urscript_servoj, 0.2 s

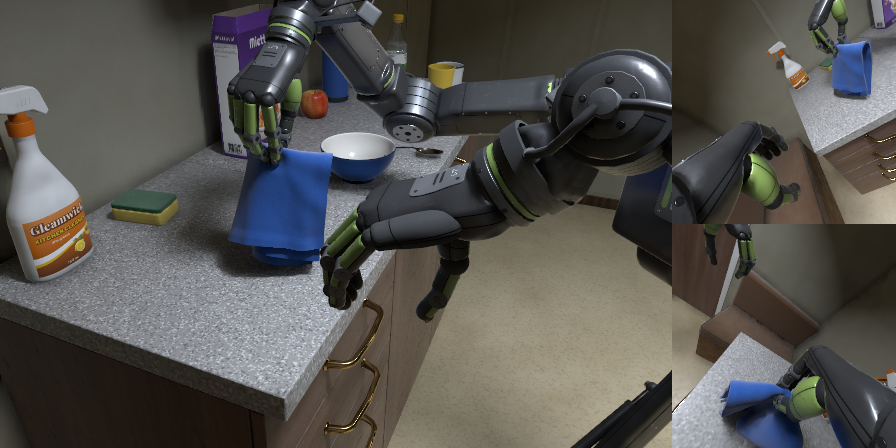R joints 71 46 -26 84 78 -98 -15, 541 -306 188, 4 3 -100, 76 65 5, 4, tips 13 31 125, 19 50 125, 4 51 126, -13 47 122, -28 49 109. L joints 112 33 -96 99 86 -51 34, 531 13 178, 12 -11 -99, -76 63 -17, 49, tips 14 -15 124, 21 -79 125, 3 -79 125, -13 -80 122, -28 -82 109. Torso joints 351. Camera 709 340 453, -32 -81 -49, -93 36 0
servoj([1.2446, 0.8057, -0.4531, 1.4723, 1.3583, -1.7181, -0.2570]) # right
rq_move(244) # right
set_thumb([0.013, 0.031, 0.125]) # right
set_index([0.019, 0.050, 0.125]) # right
set_middle([0.004, 0.051, 0.126]) # right
set_ring([-0.013, 0.047, 0.122]) # right
set_little([-0.028, 0.049, 0.109]) # right
servoj([1.9635, 0.5682, -1.6840, 1.7278, 1.4991, -0.8955, 0.5909]) # left
rq_move(124) # left
set_thumb([0.014, -0.015, 0.124]) # left
set_index([0.021, -0.079, 0.125]) # left
set_middle([0.003, -0.079, 0.125]) # left
set_ring([-0.013, -0.080, 0.122]) # left
set_little([-0.028, -0.082, 0.109]) # left
set_torso([0.351])

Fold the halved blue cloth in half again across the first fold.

servoj([1.3405, 0.6838, -0.5267, 1.3302, 1.2736, -1.6943, -0.2812]) # right
rq_move(255) # right
set_thumb([0.017, 0.058, 0.116]) # right
set_index([0.019, 0.035, 0.119]) # right
set_middle([0.004, 0.044, 0.123]) # right
set_little([-0.028, 0.050, 0.109]) # right
servoj([1.9637, 0.5683, -1.6838, 1.7287, 1.4988, -0.8953, 0.5918]) # left
rq_move(123) # left
set_thumb([0.015, -0.015, 0.124]) # left
set_middle([0.004, -0.079, 0.125]) # left
set_ring([-0.012, -0.080, 0.122]) # left
set_little([-0.028, -0.081, 0.109]) # left
